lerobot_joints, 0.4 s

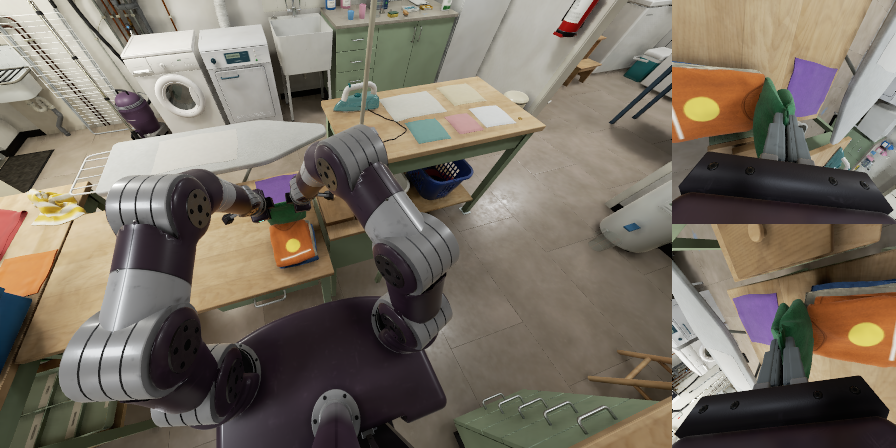R joints -20 21 34 91 -78 5 8, 541 -40 1006, 53 9 -85, -85 5 -52, 7. L joints -14 13 46 86 -54 3 -21, 540 75 1008, 53 -9 -84, 85 6 53, 7. Torso joints 771. Base. Camera 10 -21 1635, 53 -16 -83, -29 -96 0
{"right_j1.pos": -19.5, "right_j2.pos": 21.1, "right_j3.pos": 34.4, "right_j4.pos": 91.4, "right_j5.pos": -78.2, "right_j6.pos": 5.2, "right_j7.pos": 7.8, "right_grip.pos": 8, "left_j1.pos": -14.5, "left_j2.pos": 12.9, "left_j3.pos": 46.3, "left_j4.pos": 86.3, "left_j5.pos": -53.9, "left_j6.pos": 3.1, "left_j7.pos": -20.6, "left_grip.pos": 7, "t1.pos": 771.3, "forward.pos": 0.0, "left.pos": 0.0, "turn_left.pos": 0.0}

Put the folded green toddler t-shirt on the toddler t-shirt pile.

{"right_j1.pos": -22.5, "right_j2.pos": -2.1, "right_j3.pos": 70.6, "right_j4.pos": 76.6, "right_j5.pos": -88.3, "right_j6.pos": 8.0, "right_j7.pos": 20.0, "right_grip.pos": 5, "left_j1.pos": -16.8, "left_j2.pos": -10.5, "left_j3.pos": 81.1, "left_j4.pos": 71.6, "left_j5.pos": -59.8, "left_j6.pos": 5.4, "left_j7.pos": -12.9, "left_grip.pos": 5, "t1.pos": 771.7, "forward.pos": 0.0, "left.pos": -0.1, "turn_left.pos": 0.0}
